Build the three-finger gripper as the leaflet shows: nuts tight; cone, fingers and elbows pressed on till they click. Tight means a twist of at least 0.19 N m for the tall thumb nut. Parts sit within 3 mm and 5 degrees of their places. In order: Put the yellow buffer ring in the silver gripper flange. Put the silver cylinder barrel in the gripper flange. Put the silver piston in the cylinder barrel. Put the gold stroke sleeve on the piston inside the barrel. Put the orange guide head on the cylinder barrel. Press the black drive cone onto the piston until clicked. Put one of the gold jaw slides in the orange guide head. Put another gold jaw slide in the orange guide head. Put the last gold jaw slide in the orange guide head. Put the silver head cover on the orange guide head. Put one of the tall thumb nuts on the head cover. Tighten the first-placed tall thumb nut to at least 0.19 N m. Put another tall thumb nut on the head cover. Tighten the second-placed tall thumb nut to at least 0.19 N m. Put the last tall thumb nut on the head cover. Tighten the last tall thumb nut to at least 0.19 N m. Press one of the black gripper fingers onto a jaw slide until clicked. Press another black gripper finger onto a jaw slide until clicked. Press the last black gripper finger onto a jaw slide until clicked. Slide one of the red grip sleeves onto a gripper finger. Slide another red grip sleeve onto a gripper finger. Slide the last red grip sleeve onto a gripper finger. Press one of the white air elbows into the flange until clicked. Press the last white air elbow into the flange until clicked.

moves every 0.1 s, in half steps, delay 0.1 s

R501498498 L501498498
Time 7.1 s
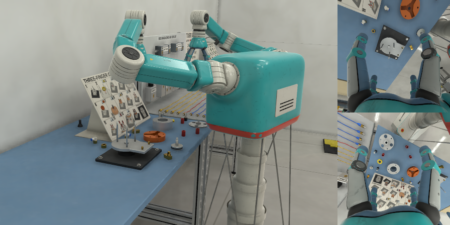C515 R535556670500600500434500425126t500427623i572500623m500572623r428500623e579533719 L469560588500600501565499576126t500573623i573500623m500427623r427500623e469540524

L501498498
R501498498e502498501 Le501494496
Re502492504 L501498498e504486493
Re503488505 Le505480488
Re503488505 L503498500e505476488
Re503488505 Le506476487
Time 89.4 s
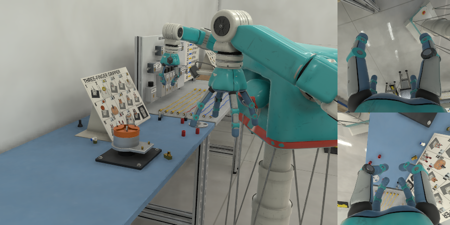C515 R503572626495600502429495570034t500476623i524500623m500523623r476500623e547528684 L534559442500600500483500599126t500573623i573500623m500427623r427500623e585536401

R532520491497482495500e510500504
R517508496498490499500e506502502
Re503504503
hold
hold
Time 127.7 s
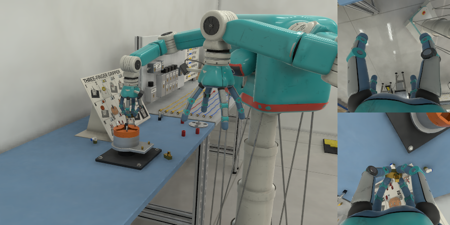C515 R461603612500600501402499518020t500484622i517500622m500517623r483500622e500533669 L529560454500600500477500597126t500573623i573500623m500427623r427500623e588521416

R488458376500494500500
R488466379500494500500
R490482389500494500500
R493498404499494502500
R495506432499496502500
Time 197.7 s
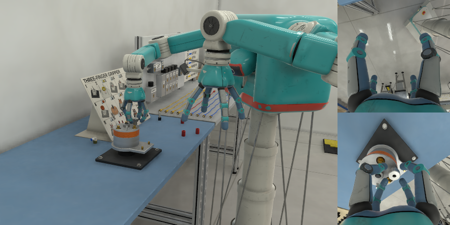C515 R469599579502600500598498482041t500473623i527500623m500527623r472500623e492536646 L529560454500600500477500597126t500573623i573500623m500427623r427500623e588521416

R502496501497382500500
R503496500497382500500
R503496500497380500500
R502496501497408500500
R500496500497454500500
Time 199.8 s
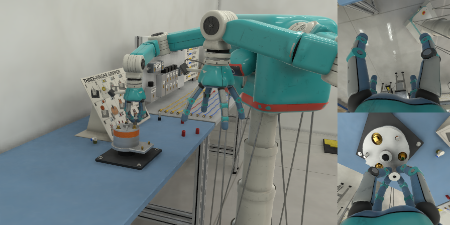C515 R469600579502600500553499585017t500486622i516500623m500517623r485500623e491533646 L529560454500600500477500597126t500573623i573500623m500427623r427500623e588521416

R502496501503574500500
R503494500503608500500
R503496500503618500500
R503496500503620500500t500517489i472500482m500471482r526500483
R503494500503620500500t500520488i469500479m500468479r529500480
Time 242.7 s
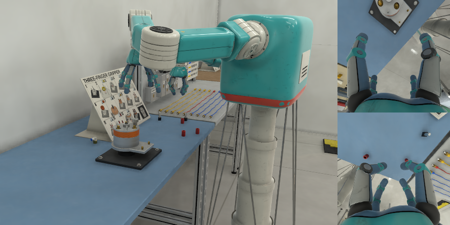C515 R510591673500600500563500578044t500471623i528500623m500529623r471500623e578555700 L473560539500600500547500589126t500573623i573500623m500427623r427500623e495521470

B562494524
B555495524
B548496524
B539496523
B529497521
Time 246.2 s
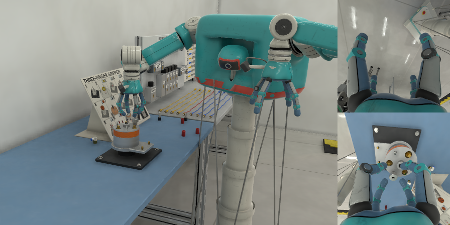C515 R468591567500600500449500586044t500471623i528500623m500529623r471500623e464555637 L580560485500600500434500575126t500573623i573500623m500427623r427500623e650521479

B495542534
R499498504500502500500 B495543527
L499496502 B497544517
hold
R501496498
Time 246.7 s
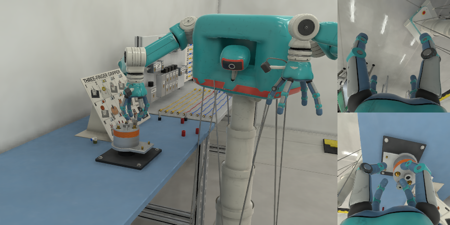C515 R472591558500600500442500582044t500471623i528500623m500529623r471500623e462555628 L590560486500600500427500569126t500573623i573500623m500427623r427500623e659521485

hold
hold
hold
hold
hold
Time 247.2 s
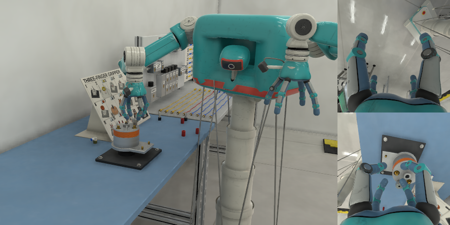C515 R470591560500600500444500583044t500471623i528500623m500529623r471500623e462555630 L587560486500600500429500571126t500573623i573500623m500427623r427500623e657521484

hold
hold
hold
R498492514500496500500 B500500499
R492488528500488500500
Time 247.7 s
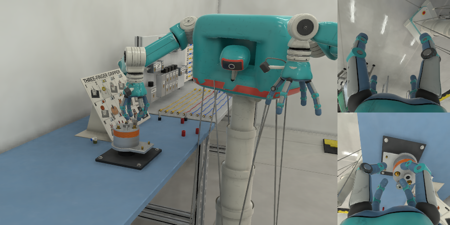C515 R471591559500600500443499582044t500471623i528500623m500529623r471500623e462555629 L588560486500600500429500570126t500573623i573500623m500427623r427500623e658521484

R485482551500478500500e468470552
R483468575500470500500e452440574 L506498502
R482458598499462502500e454438593 L509496505
R474458612500458500500e463434611 L500496503
R470458611501456498500e474434615 L496498499
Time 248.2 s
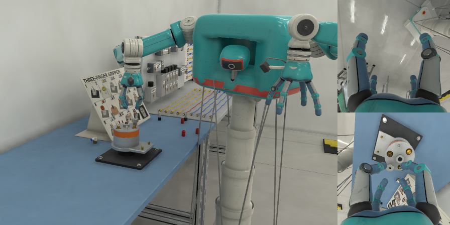C515 R466584578499600500424499565044t500471623i528500623m500529623r471500623e453546644 L588560486500600500429500570126t500573623i573500623m500427623r427500623e658521484

R471456610501456498500e489436617
R473454611500454500500
R473456614500454500500 L503494503
R470460614500450500500
R469462613501444498500
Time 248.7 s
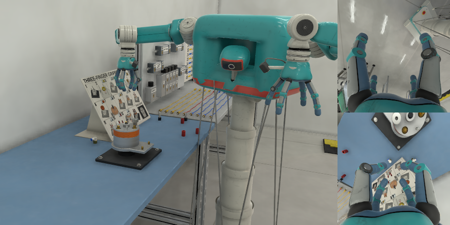C515 R457572611499600499403499523044t500471623i528500623m500529623r471500623e453523684 L588560486500600500429500570126t500573623i573500623m500427623r427500623e658521484

R470466614503438500500
R472470616502432501500
R471474613500430500500
R471474610501430498500e597330525
R468472607501432498500e593360506
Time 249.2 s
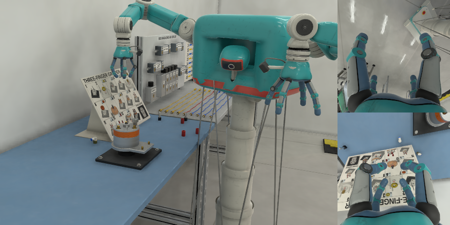C515 R450566639499600500405499469044t500471623i528500623m500529623r471500623e469494703 L588560486500600500429500570126t500573623i573500623m500427623r427500623e658521484

R467472609500432500500e584404504
R466474613500428500500
R464474615500426500500
R456478612500424500500
R445486606500420500500
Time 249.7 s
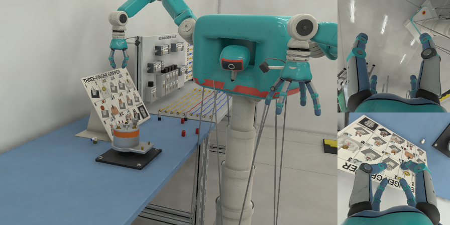C515 R439559671499600499448499415044t500471623i528500623m500529623r471500623e492470706 L588560485500600500429500570126t500573623i573500623m500427623r427500623e658521484

R435494603500416500500
R432500600500416500500
R426506598502418501500
R424516591502424501500
R426538576500438500500
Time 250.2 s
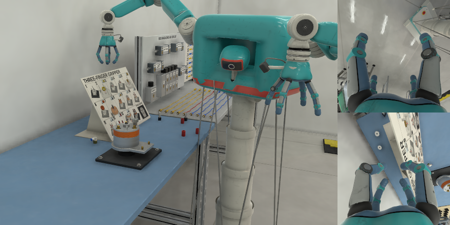C515 R421560698500600499519499402044t500471623i528500623m500529623r471500623e486479710 L588560485500600500429500570126t500573623i573500623m500427623r427500623e658521484

R428562562500454500500
R448588539502472501500
R474608517502486501500
R493618505
R500620503
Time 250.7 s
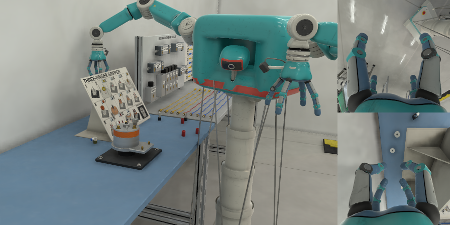C515 R409585707500600500542500409044t500471623i528500623m500529623r471500623e472495707 L588560485500600500429500570126t500573623i573500623m500427623r427500623e658521484

R502610501
R503596500
R501568498
R500542500
R502518501
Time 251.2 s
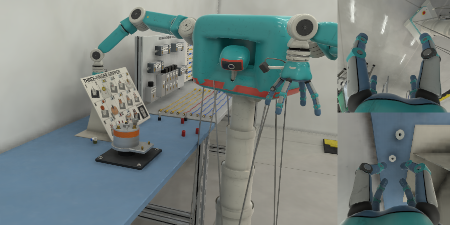C515 R409607707500600500542500409044t500471623i528500623m500529623r471500623e466507704 L588560485500600500429500570126t500573623i573500623m500427623r427500623e658521484

hold
hold
hold
R499512502
R499530502
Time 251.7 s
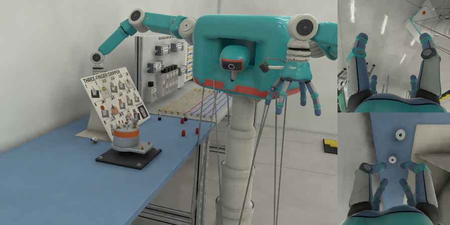C515 R409609707499600500542500409044t500471623i528500623m500529623r471500623e465509703 L588560485500600500429500570126t500573623i573500623m500427623r427500623e658521484

R500550503
R500564503
R500566503499500502500
R499556502
R500540500
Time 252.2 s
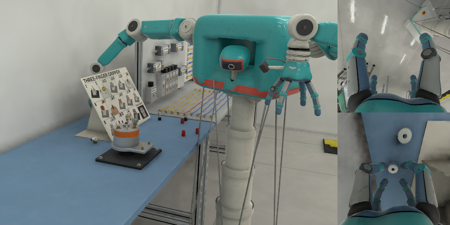C515 R409624708499600500542500409044t500471623i528500623m500529623r471500623e462521701 L588560485500600500429500570126t500573623i573500623m500427623r427500623e658521484

R503524500
R500508500
hold
hold
hold
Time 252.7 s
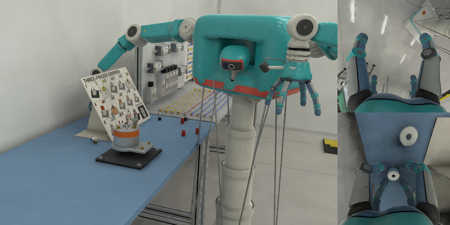C515 R409629708499600500542500409044t500471623i528500623m500529623r471500623e462527699 L588560485500600500429500570126t500573623i573500623m500427623r427500623e658521484

Rt500505500i496500500m500495500r505500500
hold
R502498501t500505500i496500500m500495500r505500500
Rt500505500i496500500m500495500r506500500
Rt500505500i496500500m500495500r505500500
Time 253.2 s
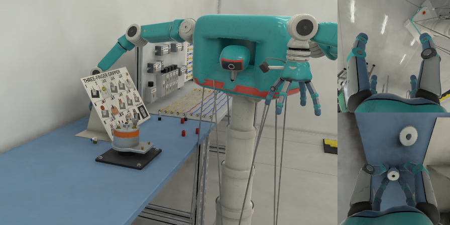C515 R409629708499600500542500409032t500478623i524500623m500523623r477500623e462527699 L588560485500600500429500570126t500573623i573500623m500427623r427500623e658521484

Rt500505500i496500500m500495500r506500500
Rt500505500i496500500m500495500r506500500
Rt500505500i496500500m500495500r506500500
Rt500505500i496500501m500495500r506500500
Rt500500499i496500500m500500499r501500499
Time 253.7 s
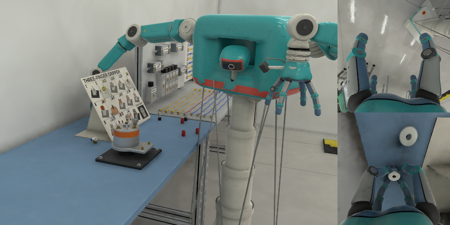C515 R409629708499600500542500409021t500483624i519500623m500518624r483500624e462527699 L588560485500600500429500570126t500573623i573500623m500427623r427500623e658521484

R500494500i497500500m500500499
R500488500t500512494i487500493m500484492r517500491
R500480500t500521489i475500485m500472484r529500483
R500470500i475500484m500473484r528500483
R500468500
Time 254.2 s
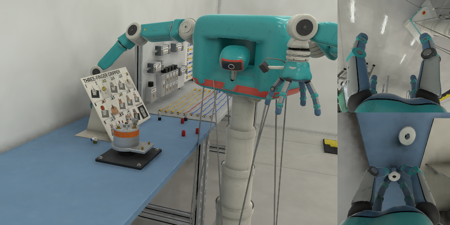C515 R409626708499600500542500409018t500485623i516500623m500516623r485500623e462524700 L588560485500600500429500570126t500573623i573500623m500427623r427500623e658521484

R500468500
R502476501t500519489i475500484m500473483r528500482
R500486503t500522487i472500481m500470480r531500479
Rt500524485i469500478m500467477r533500476
Rt500525484i468500476m500466475r534500474
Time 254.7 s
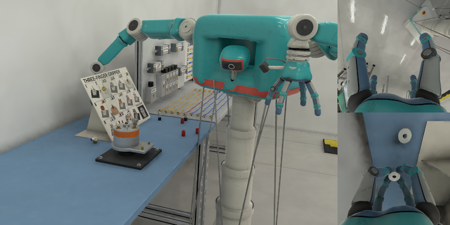C515 R409622708499600500542500409017t500486623i516500622m500516623r486500623e463520701 L588560485500600500429500570126t500573623i573500623m500427623r427500623e658521484

hold
R500490500
R500476500
R500454500
R502426501
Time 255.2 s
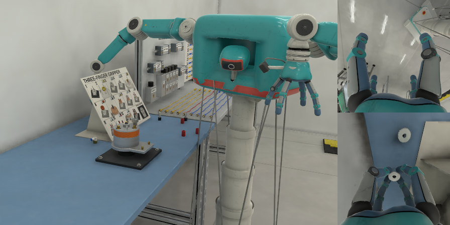C515 R409619708499600500542500409017t500486623i516500622m500516623r486500623e463519702 L588560485500600500429500570126t500573623i573500623m500427623r427500623e658521484

R502402501
R500384500
R501378498
R503374500
R503374500
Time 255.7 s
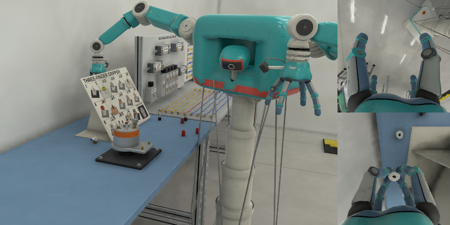C515 R409591708499600500542500409017t500486623i516500622m500516623r486500623e469500706 L588560485500600500429500570126t500573623i573500623m500427623r427500623e658521484

R501376498500498500500
R513382488500494500500e541450514
R532394466501486498500
R548412444500474500500
R561436426500464500500
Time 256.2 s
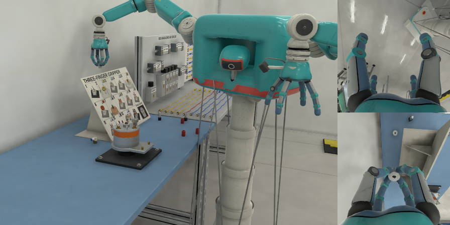C515 R414561703499600500548501412017t500486623i516500622m500516623r486500623e480485709 L588560486500600500429500570126t500573623i573500623m500427623r427500623e658521484

R566458412500456500500
R565478403500448500500
R562492398500442500500
R562496395500440497500
R557502394500440497500
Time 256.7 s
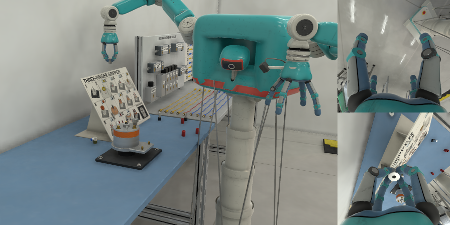C515 R433554674499600501585501448017t500486623i516500622m500516623r486500623e490476711 L588560485500600500429500570126t500573623i573500623m500427623r427500623e658521484

R550510393498440499500
R543518392500440500500
R536524391500440500500
R533528388498440499500
R533528388498440499500
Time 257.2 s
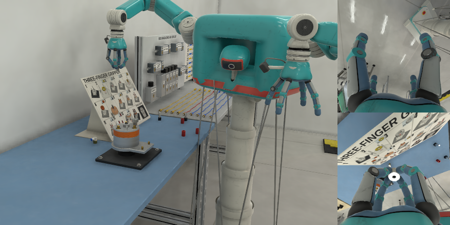C515 R444561645499600501600501502017t500486623i516500622m500516623r486500623e475487706 L588560485500600500429500570126t500573623i573500623m500427623r427500623e658521484

R533528388497440500500
R533528388497438500500
R533528388500438500500
R533528388500440500500
R533528388500440500500
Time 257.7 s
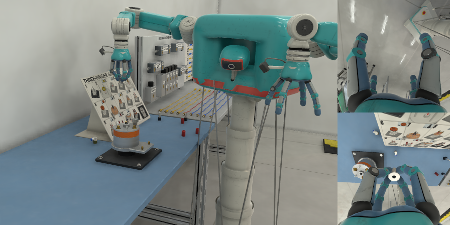C515 R452569614499600500583500556017t500486623i516500622m500516623r486500623e454511686 L588560485500600500429500570126t500573623i573500623m500427623r427500623e658521484

R534528390499440502500t500524484m499466476r535500473e459562391
R533532391499440502500e472554386
R530536391500440500500m499466476e483550382
R525542392500442500500m499466475
R521550394500444500500m499466475
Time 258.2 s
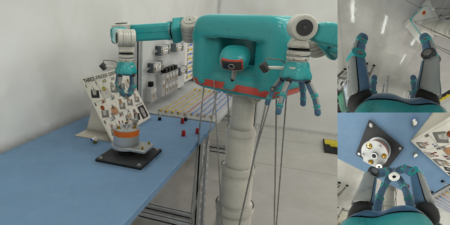C515 R460580584499600501541500591017t500486623i516500622m500516623r486500623e447526655 L588560485500600500429500570126t500573623i573500623m500427623r427500623e658521484

R517552404500448500500m499466475
R515548415500454500500m499466475
R511538433500464500500m499466475
R507524456500476500500m499466475
R504510477498488499500m499466475
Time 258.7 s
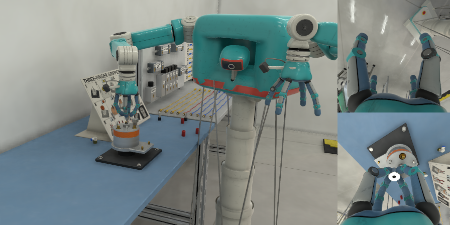C515 R463592564499600502504498600017t500486623i516500622m500516623r486500623e451534634 L588560485500600500429500570126t500573623i573500623m500427623r427500623e658521484

Rm499466476
R502496501499498502500m498466476
Ri468501476m498466475
R502496501i468501476m498466475
R500502500i468501476m498466475r534501473
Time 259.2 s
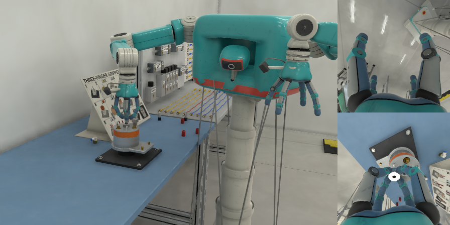C515 R463592562499600501501499600017t500486623i516500622m500516623r486500623e452534633 L588560485500600500429500570126t500573623i573500623m500427623r427500623e658521484

R498512499500502497500i468501476m498466475r534501473
R498516499i468501476m498466475r534501473
R500512500501500498500i468501476m498466475r534501473
R502508501i468501476m498466475r534501473
R502506501i468501476m498466475r534501473
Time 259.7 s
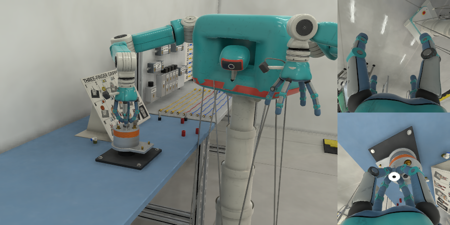C515 R463596562500600502501498600017t500486623i516500622m500516623r486500623e452536632 L588560485500600500429500570126t500573623i573500623m500427623r427500623e658521484

R502504501i468501476m498466475r534501473
Ri468501476m498466475
Ri468501476m498466475
Ri468501476m498466475r534501474
Ri468501476m498466475r534501474
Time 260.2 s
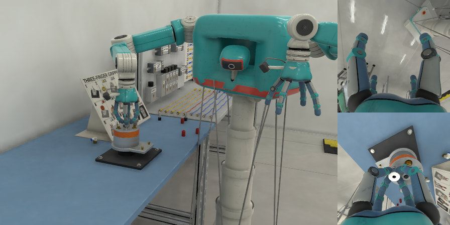C515 R463597562500600502501498600017t500486623i516500622m500516623r486500623e452536632 L588560485500600500429500570126t500573623i573500623m500427623r427500623e658521484

R499496502i468501476m498466475r534501474
R499488502i468501476m498466475r534501474
R500478500i468501476m498466475r534501474
R500472500t499524484i468501476m498466475r534501474
R502478501t499524484i468501476m498466475r534501474
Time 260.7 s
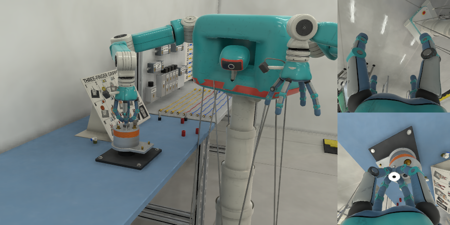C515 R462594562500600502502498600017t500486623i516500622m500516623r486500623e452535632 L588560485500600500429500570126t500573623i573500623m500427623r427500623e658521484

R502488501t499524484i468501476m498466475r534501474
Rt499524484i468501476m498466475r534501474
Rt499524484i468501476m498466475r534501474
Rt499524484i468501476m498466475r534501474
R502500501t499524484i468501476m498466475r534501474
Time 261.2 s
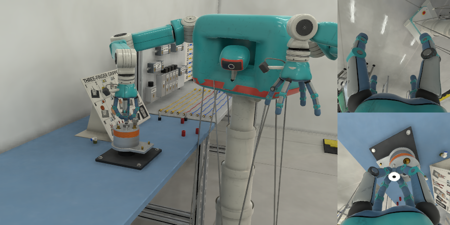C515 R462593562500600502502498600017t500486623i516500622m500516623r486500623e452534632 L588560485500600500429500570126t500573623i573500623m500427623r427500623e658521484

R502508501500500494500t499524484i468501476m498466475r534501474
R502512501t499524484i468501476m498466475r534501474
R500510500500500497500t499524484i468501476m498466475r534501474
R500508500t499524484i468501476m498466475r534501474
R502506501t499524484i468501476m498466475r534501474
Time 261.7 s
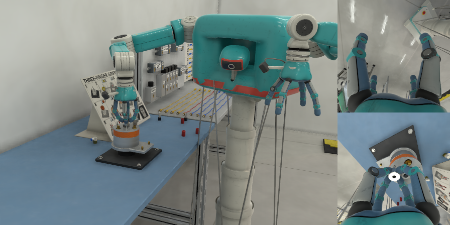C515 R462596562503600502502498600017t500486623i516500622m500516623r486500623e452536632 L588560485500600500429500570126t500573623i573500623m500427623r427500623e658521484

R502502501t499524484i468501476m498466475r534501474
R500500503t499524484i468501476m497466475r534501474
R499498502t499524484i468501476m497466475r534501474
Rt499524484i468501476m497466475r534501474
Rt499524484i468501476m497466475r534501474
